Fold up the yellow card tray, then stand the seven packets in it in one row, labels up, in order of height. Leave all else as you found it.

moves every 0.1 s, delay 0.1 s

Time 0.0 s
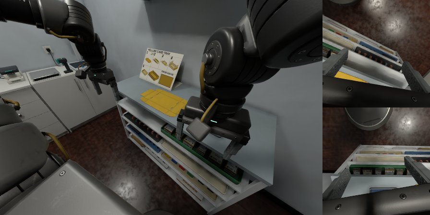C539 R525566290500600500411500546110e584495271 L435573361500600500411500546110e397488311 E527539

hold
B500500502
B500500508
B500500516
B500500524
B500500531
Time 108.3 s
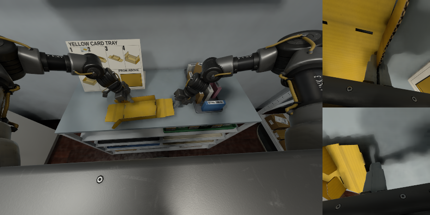C558 R520644341458591497590542506000e601550328 L453644350536593502493500600002e385545317 E497558

hold
R498501500
R496502500
R495502499
R495502499
R495501500
R496500500
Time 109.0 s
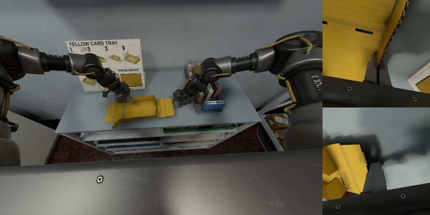C558 R518644341458591497590542506000e600551329 L453644350536593502493500600002e385545317 E497558

R497500499
R497500499
L500501500500500501500
R498500500 L500502500500500503500
R498500500 L501503500500500504500
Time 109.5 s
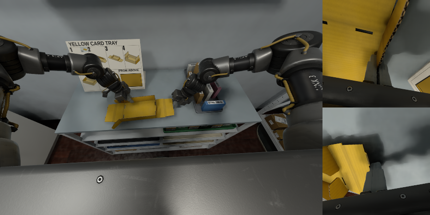C558 R516644341458591497590542506000e598551329 L453644350535594502493500600002e386545317 E497558

L501503500500500505500
L501503500500500504500
R499500500 L501503500500500504500
L501504500
R499500500 L500505500
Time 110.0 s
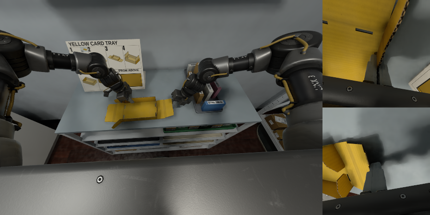C558 R516644341458591497590542506000e598551330 L453645351528596502493500600002e391544319 E497558

L500507500
L500509500
hold
hold
hold
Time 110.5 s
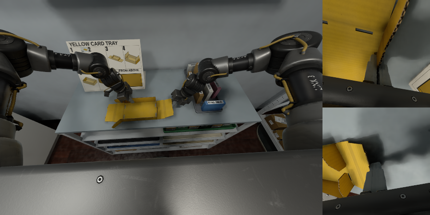C558 R516644341458591497590542506000e598551330 L453645351528596502493499600002e390544320 E497558

R497495501
R494490502
R493488502
R493490502
R493491502
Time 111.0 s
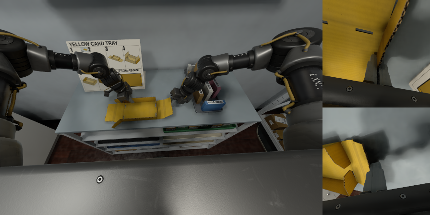C558 R514640341458591497590542506000e596548331 L453645351528596502493500600002e390544320 E497558

R493491502
R492491502
R491491502
R491492502
R490492502
